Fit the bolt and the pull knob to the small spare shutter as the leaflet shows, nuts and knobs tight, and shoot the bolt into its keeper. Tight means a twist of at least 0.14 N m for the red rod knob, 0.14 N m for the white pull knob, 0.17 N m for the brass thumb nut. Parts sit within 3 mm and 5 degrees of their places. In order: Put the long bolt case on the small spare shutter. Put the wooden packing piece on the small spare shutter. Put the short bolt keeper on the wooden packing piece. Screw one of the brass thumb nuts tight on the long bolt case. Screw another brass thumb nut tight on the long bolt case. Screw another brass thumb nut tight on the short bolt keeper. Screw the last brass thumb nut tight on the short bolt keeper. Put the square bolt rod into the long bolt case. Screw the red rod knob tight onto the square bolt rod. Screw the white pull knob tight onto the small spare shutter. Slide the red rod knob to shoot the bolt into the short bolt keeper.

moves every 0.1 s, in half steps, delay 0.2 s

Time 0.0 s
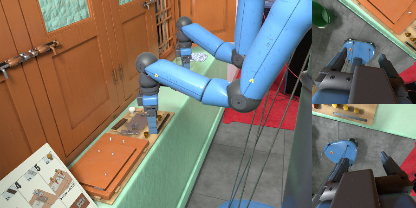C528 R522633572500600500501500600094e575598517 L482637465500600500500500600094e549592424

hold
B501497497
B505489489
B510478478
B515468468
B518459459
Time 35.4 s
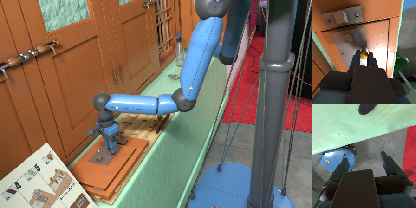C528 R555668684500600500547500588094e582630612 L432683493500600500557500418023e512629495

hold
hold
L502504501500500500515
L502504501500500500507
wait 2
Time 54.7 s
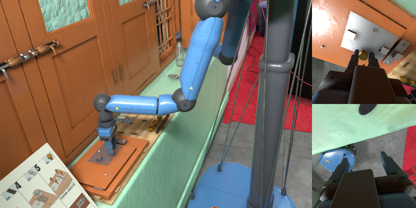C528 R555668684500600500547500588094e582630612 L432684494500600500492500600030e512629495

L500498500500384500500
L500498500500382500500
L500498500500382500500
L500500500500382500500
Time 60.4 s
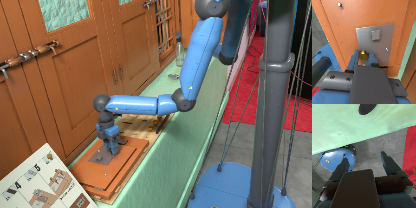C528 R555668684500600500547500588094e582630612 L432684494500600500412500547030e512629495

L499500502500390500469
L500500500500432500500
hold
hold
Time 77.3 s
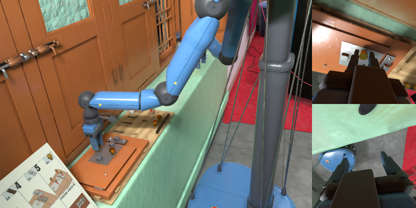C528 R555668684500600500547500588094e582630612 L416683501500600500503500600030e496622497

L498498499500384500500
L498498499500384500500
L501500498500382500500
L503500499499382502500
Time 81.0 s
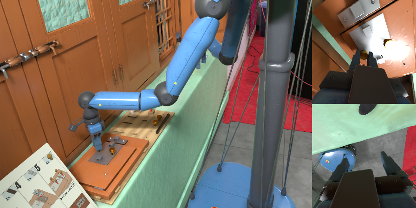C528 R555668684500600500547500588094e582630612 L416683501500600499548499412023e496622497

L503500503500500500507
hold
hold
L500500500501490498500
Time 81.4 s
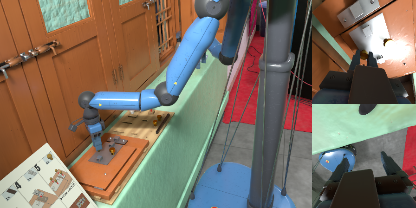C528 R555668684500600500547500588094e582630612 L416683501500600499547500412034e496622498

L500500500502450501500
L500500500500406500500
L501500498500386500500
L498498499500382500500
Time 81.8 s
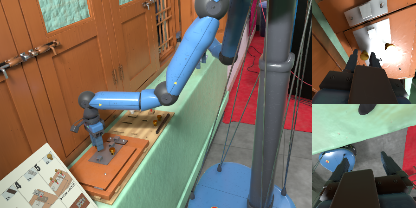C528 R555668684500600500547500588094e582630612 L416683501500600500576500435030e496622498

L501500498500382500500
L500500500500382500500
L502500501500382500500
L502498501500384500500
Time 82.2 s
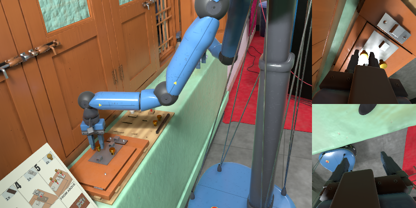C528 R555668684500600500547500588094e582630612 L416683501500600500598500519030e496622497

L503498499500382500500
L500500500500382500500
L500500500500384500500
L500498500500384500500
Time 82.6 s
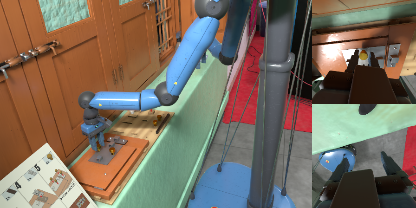C528 R555668684500600500547500588094e582630612 L416683501500600500546500589030e496622497

L500498500500382500500
L500500500500382500500
L500500500500382500500
L501500498500382500500
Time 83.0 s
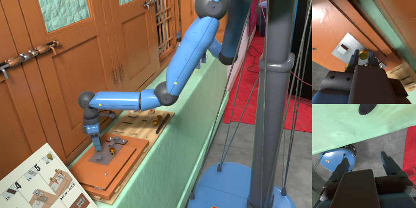C528 R555668684500600500547500588094e582630612 L416683501500600500460500592030e496622497

L501498498500382500500
L500500500500384500500
L499500502499384502500
L500500500499390502469
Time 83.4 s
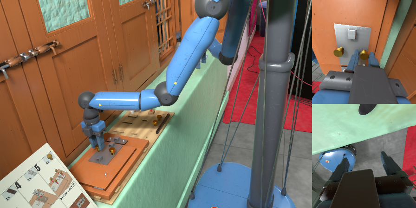C528 R555668684500600500547500588094e582630612 L416683501500600500403500526030e496622497

L500500500500432500500
L500498500500476500500
hold
hold
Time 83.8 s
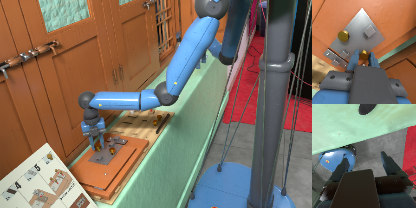C528 R555668684500600500547500588094e582630612 L416683501500600500404500474029e496622497

hold
L502500501500508500500
L502500501500550500500
L502500501500594500500
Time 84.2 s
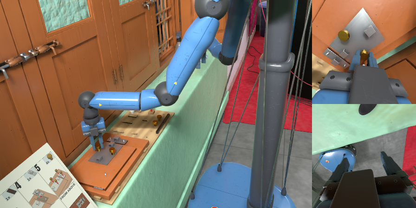C528 R555668684500600500547500588094e582630612 L416683501500600500403500476023e496622497

L502500501500614500500
L500500500501618498500
L500500500501618498500
L500500500500616500500
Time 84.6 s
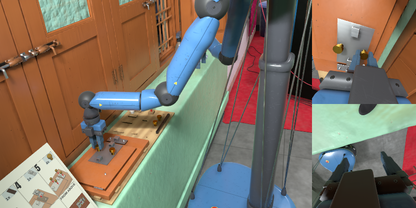C528 R555668684500600500547500588094e582630612 L416683501500600500415500553023e496622497

L500500500500618500500
L499500502500618500500
L499500502500618500500
L499500502500618500500
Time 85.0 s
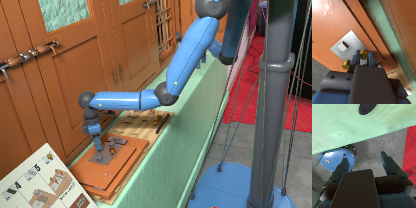C528 R555668684500600500547500588094e582630612 L416683501500600500488500599023e496622497

L499500502500618500500
L499502502500616500500
L499502502500618500500
L499502502500618500500
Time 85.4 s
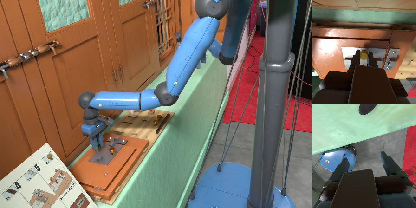C528 R555668684500600500547500588094e582630612 L416683501500600500570500572023e496622497

L499502502500618500500
L499502502500618500500
L499502502500618500500
L499502502500618500500
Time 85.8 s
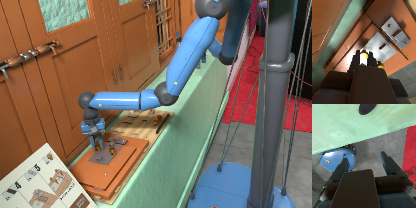C528 R555668684500600500547500588094e582630612 L416683501500600500600500490023e496622497

L499502502500618500500
L501502503500608500500
L501502503500568500500
hold
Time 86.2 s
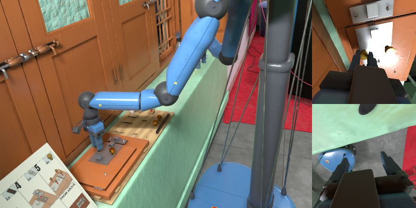C528 R555668684500600500547500588094e582630612 L416683501500600500557500418023e496622497

L501502503501504498500
hold
hold
L501502503500498500515
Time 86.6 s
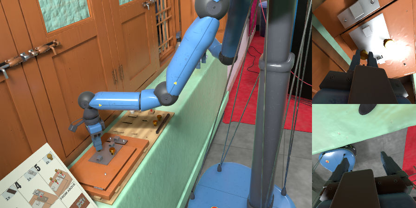C528 R555668684500600500547500588094e582630612 L416683501500600500547500412023e496622497

L501502503500498500507
hold
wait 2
L500498500500500500500
L500498500500492500500
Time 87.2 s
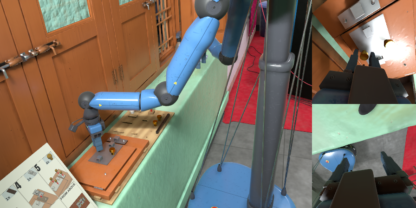C528 R555668684500600500547500588094e582630612 L416684501500600500548500412030e496622498

L500500500500450500500
L500500500500406500500
L500500500500386500500
L501500498500382500500
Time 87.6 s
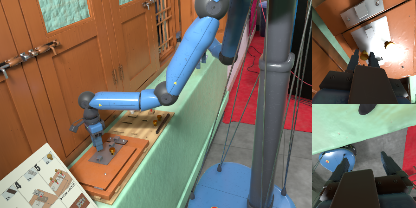C528 R555668684500600500547500588094e582630612 L416684501500600500569500427030e496622498

L501500498500382500500
L500498500500382500500
L500498500500384500500
L500500500500384500500
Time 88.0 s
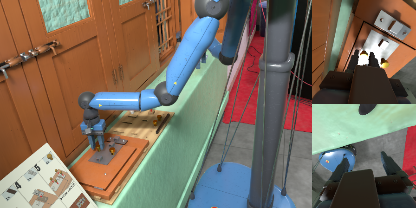C528 R555668684500600500547500588094e582630612 L416684501500600500600500508030e496622497

L503500499500382500500
L503500499500382500500
L500498500500382500500
L498498499500382500500
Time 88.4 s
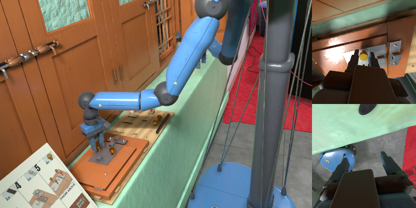C528 R555668684500600500547500588094e582630612 L416684501500600500556500583030e496622497

L500498500500382500500
L500500500500382500500
L500500500500384500500
L500498500500384500500
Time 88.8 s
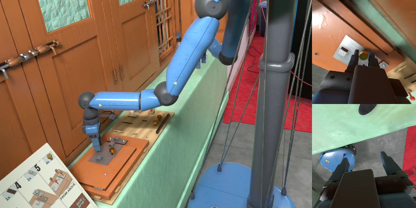C528 R555668684500600500547500588094e582630612 L416683501500600500470500595030e496622497

L500500500500382500500
L500500500500382500500
L500500500500382500500
L500500500499390502469
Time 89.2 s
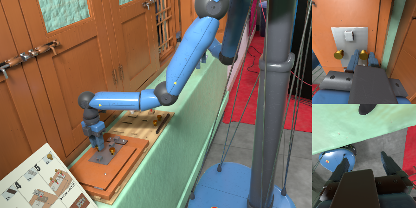C528 R555668684500600500547500588094e582630612 L416684501500600500407500536030e496622497

L502500501499432502500
hold
hold
hold
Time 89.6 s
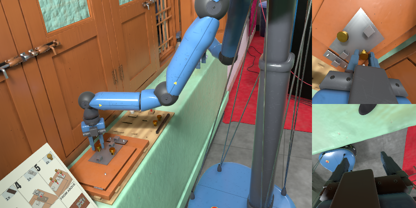C528 R555668684500600500547500588094e582630612 L416684501500600500403500474030e496622497

hold
L500500500501508498500
L500500500501550498500
L500500500500594500500
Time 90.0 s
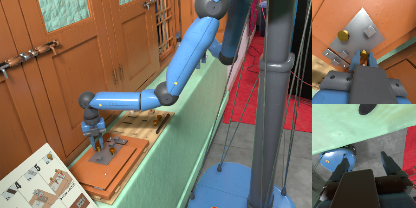C528 R555668684500600500547500588094e582630612 L416684501500600500403500475023e496622497

L500500500500614500500
L500500500500616500500
L500500500500618500500
L498500499500618500500
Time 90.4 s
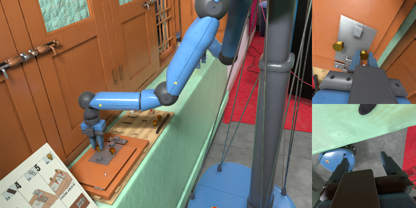C528 R555668684500600500547500588094e582630612 L416684501500600500410500543023e496622497

L498500499500618500500
L497498501500618500500
L497498501500618500500
L497498501500616500500
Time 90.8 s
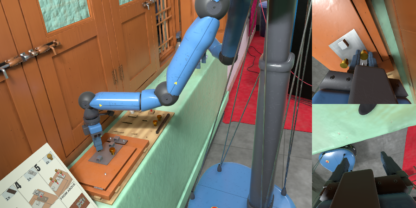C528 R555668684500600500547500588094e582630612 L416684501500600500477500597023e496622497

L499500502500616500500
L498500504500618500500
L498500504500618500500
L498500504500618500500
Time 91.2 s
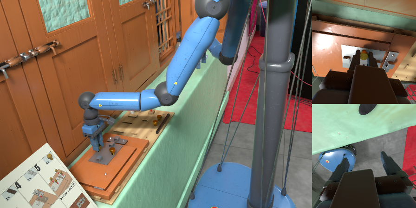C528 R555668684500600500547500588094e582630612 L416684501500600500561500579023e496622497

L498500504502618501500
L498500504502618501500
L500500504500618500500
L500498504500618500500
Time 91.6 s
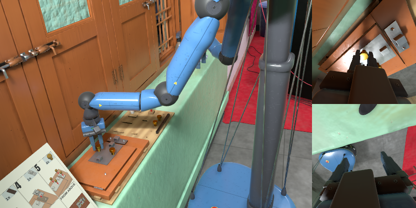C528 R555668684500600500547500588094e582630612 L416684501500600500600500502023e496622497

L500500504501618498500
L500500504501610498500
L501498503501568498500
L501498503503524499500
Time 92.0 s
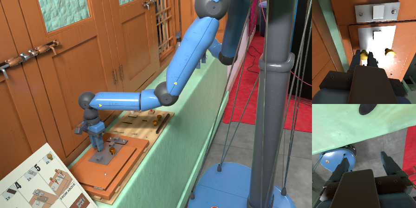C528 R555668684500600500547500588094e582630612 L416684501500600499564499423023e496622497

hold
L501498503500500500500
hold
hold
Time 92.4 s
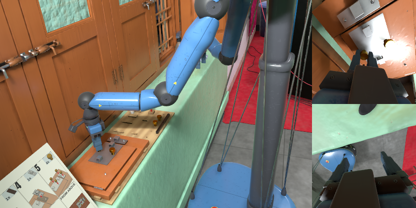C528 R555668684500600500547500588094e582630612 L416684501500600500547500412023e496622497

L501498503500500500514
L501498503500500500507
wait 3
L502500501500498500500
L500500500500490500500
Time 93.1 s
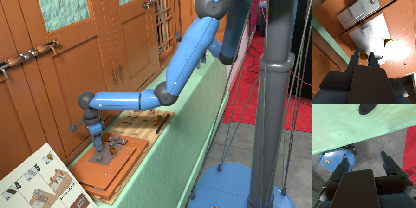C528 R555668684500600500547500588094e582630612 L416684501500600500547500412030e496622498

L500500500500450500500
L500500500500406500500
L502500501500386500500
L500500500500382500500
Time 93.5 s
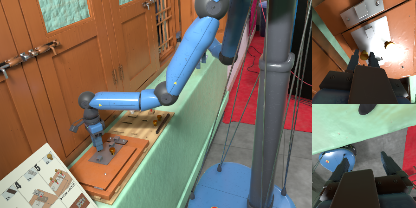C528 R555668684500600500547500588094e582630612 L416684501500600500569500427030e496622498

L501500498500382500500
L501498498500384500500
L500500500500382500500
L500500500500382500500
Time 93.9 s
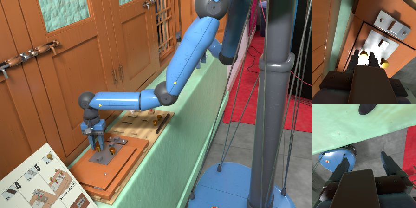C528 R555668684500600500547500588094e582630612 L416684501500600500600500508030e496622497

L500498500500382500500
L500498500500382500500
L500500500500384500500
L500500500500384500500
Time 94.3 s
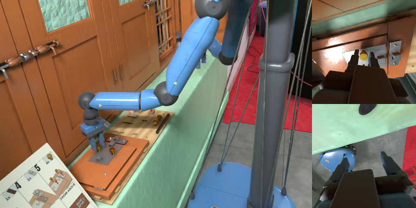C528 R555668684500600500547500588094e582630612 L416684501500600500556500583030e496622497

L500500500500382500500
L500498500500382500500
L501498498500382500500
L501500498500382500500
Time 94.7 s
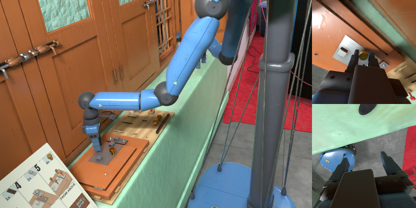C528 R555668684500600500547500588094e582630612 L416684501500600500470500596030e496622497

L500500500500382500500
L500498500500382500500
L500500500500384500500
L500500500500392500469
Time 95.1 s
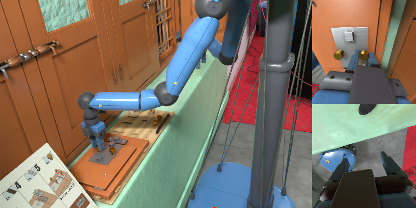C528 R555668684500600500547500588094e582630612 L416684501500600500407500536030e496622497

L500500500500432500500
L500500500500476500500
hold
hold
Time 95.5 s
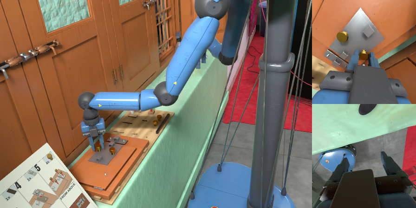C528 R555668684500600500547500588094e582630612 L416684501500600500403500474026e496622497

hold
L500498500499508502500
L500500500499550502500
L499500502500594500500
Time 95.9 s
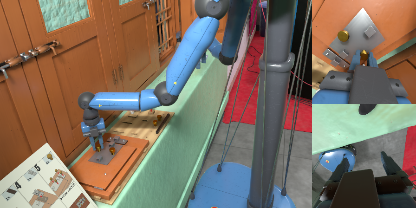C528 R555668684500600500547500588094e582630612 L416684501500600500403500476023e496622497

L499500502500614500500
L499500502500618500500
L499500502500618500500
L499500502500618500500
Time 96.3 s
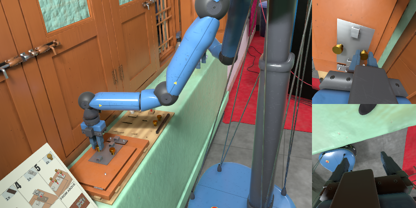C528 R555668684500600500547500588094e582630612 L416684501500600500415500552023e496622497

L499500502500618500500
L499500502500618500500
L499500502500618500500
L499500502500618500500
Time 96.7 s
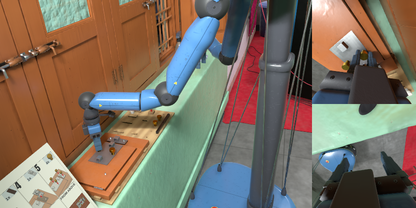C528 R555668684500600500547500588094e582630612 L416684501500600500488500599023e496622497

L499500502500616500500
L499500502500618500500
L499500502500618500500
L499500502500618500500
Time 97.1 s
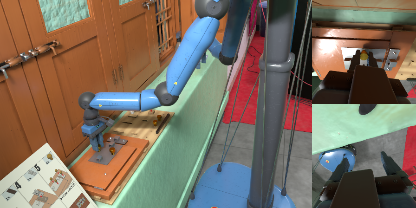C528 R555668684500600500547500588094e582630612 L416684501500600500570500571023e496622497

L499500502500618500500
L499500502500616500500
L499500502501618498500
L499500502501618498500
